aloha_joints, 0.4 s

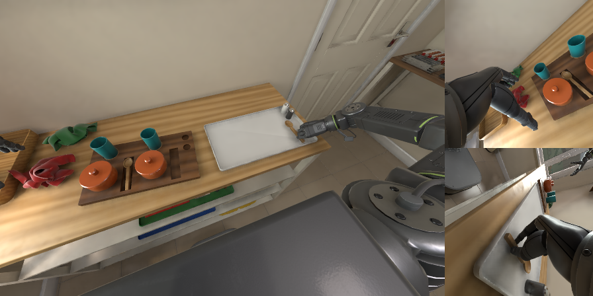R joints 66 91 -98 80 152 -55 -144, 402 -506 879, 47 0 -88, 1 100 0, 1, tips 12 29 104, 14 48 105, 6 37 54, -8 34 49, -18 34 44. L joints 1 83 21 126 76 -81 33, 432 369 1111, 0 0 -100, -100 0 0, 81, tips 13 10 103, 18 -89 104, 3 -90 105, -11 -90 102, -24 -88 86. Torso joints 744. Base. Head -20 55. Camera 120 -25 1403, 54 -20 -82, -34 -94 0
[0.020, 1.446, 0.360, 2.191, 1.330, -1.413, 0.581, 1.00, 0.013, 0.010, 0.103, 0.018, -0.089, 0.104, 0.003, -0.090, 0.105, -0.011, -0.090, 0.102, -0.024, -0.088, 0.086, 1.147, 1.587, -1.710, 1.393, 2.649, -0.960, -2.512, 0.01, 0.012, 0.029, 0.104, 0.014, 0.048, 0.105, 0.006, 0.037, 0.054, -0.008, 0.034, 0.049, -0.018, 0.034, 0.044, 0.744, 0.000, 0.000, 0.000, -0.350, 0.961]

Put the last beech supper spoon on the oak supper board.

[0.020, 1.445, 0.360, 2.192, 1.330, -1.414, 0.581, 1.00, 0.013, 0.010, 0.103, 0.018, -0.089, 0.104, 0.003, -0.090, 0.105, -0.011, -0.090, 0.102, -0.024, -0.088, 0.086, 1.160, 1.610, -1.691, 1.420, 2.620, -0.972, -2.477, 0.00, 0.015, 0.046, 0.098, 0.016, 0.032, 0.098, 0.006, 0.038, 0.053, -0.008, 0.035, 0.048, -0.018, 0.035, 0.043, 0.744, 0.000, 0.000, 0.000, -0.347, 0.961]
